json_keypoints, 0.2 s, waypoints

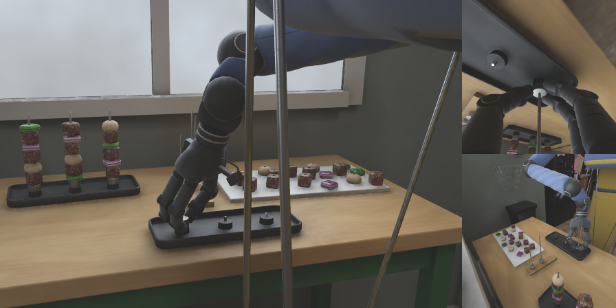R 625 71 39, 32 19 -93, -50 87 1, 15, tips 0 -21 176, 15 17 177, -15 17 177. Camera -246 346 414, 89 -38 -26, -39 -92 2
{"arm": {"points": [586.6, 47.9, 150.4, 634.0, 55.4, 39.0, 616.4, 86.0, 39.3], "thumb": [0.0, -20.8, 176.3], "index": [15.2, 17.2, 176.9], "middle": [-15.2, 16.7, 177.3]}}

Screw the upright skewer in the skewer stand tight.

{"arm": {"points": [579.1, 59.0, 150.1, 625.5, 62.1, 39.0, 619.7, 81.7, 39.1], "thumb": [0.0, 0.3, 167.4], "index": [15.2, 5.6, 172.2], "middle": [-15.2, 5.0, 171.8]}}
